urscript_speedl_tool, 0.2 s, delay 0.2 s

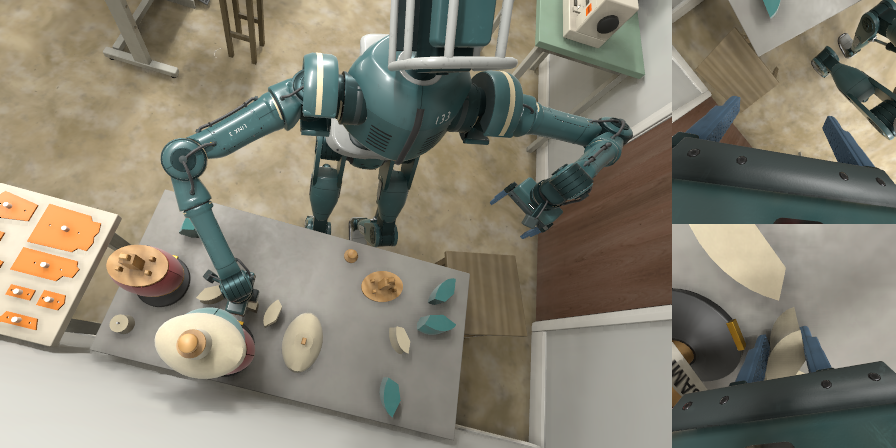R -109 1055 150, 0 100 0, 20 0 98, 40. L 583 791 338, 0 100 0, -61 0 79, 106. Base. Camera 1835, 14 93 34, 99 -15 0

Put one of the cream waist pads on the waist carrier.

speedl(in_tool([0.011, 0.015, -0.115, 0.00, 0.00, 0.00]), a=5) # right
rq_move(192) # right
speedl(in_tool([0.000, 0.000, 0.000, 0.00, 0.00, 0.00]), a=5) # left
rq_move(9) # left
set_base([0.000, 0.000, 0.00])
